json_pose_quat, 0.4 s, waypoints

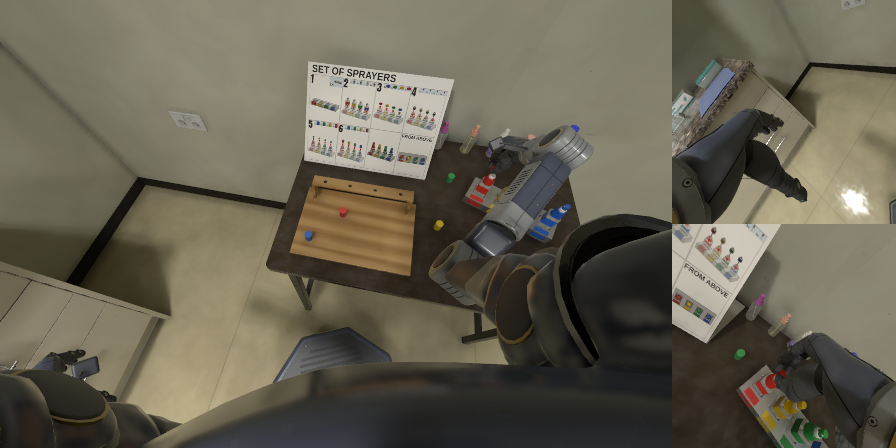R 480 -548 154, 4 -1 -100, 91 -41 4, 2, tips 16 40 123, 23 57 125, 5 58 125, -10 43 56, -22 42 51. L 180 430 164, 0 0 -100, -77 -64 0, 96, tips 15 12 123, 21 -106 124, 4 -106 125, -13 -107 122, -28 -104 102. Base. Camera 95 -15 743, 46 -10 -88, -21 -98 0
{"right": {"position": [0.480, -0.548, 0.154], "rotation": [0.017, 0.840, 0.542, 0.015], "gripper": 0.002, "thumb": [0.016, 0.040, 0.123], "index": [0.023, 0.057, 0.125], "middle": [0.005, 0.058, 0.125], "ring": [-0.010, 0.043, 0.056], "little": [-0.022, 0.042, 0.051]}, "left": {"position": [0.180, 0.430, 0.164], "rotation": [0.001, 0.906, -0.422, 0.000], "gripper": 0.096, "thumb": [0.015, 0.012, 0.123], "index": [0.021, -0.106, 0.124], "middle": [0.004, -0.106, 0.125], "ring": [-0.013, -0.107, 0.122], "little": [-0.028, -0.104, 0.102]}, "base": [0.000, 0.000, 0.000]}

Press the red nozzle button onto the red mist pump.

{"right": {"position": [0.485, -0.569, 0.137], "rotation": [0.022, 0.839, 0.543, 0.014], "gripper": 0.000, "thumb": [0.017, 0.058, 0.116], "index": [0.022, 0.047, 0.121], "middle": [0.005, 0.048, 0.119], "ring": [-0.010, 0.043, 0.055], "little": [-0.021, 0.041, 0.051]}, "left": {"position": [0.180, 0.430, 0.165]}}
